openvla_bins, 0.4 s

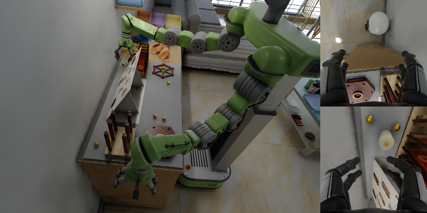R -263 -345 1248, -22 81 54, 97 15 17, 61, tips 18 -39 146, 18 38 147, -18 38 147, -18 -38 147. L -93 294 654, -21 69 69, -97 -22 -8, 126, tips 18 74 147, 18 -74 147, -18 -74 147, -18 74 147. Base. Camera 1645, 8 -67 -74

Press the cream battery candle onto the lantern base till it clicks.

129 121 133 145 87 99 124 128 128 128 128 128 128 128 128 128 128 128 128 128 128 128 128 128 128 255 128 128 128 128 128 128 128 128 128 128 128 128 128 128 128
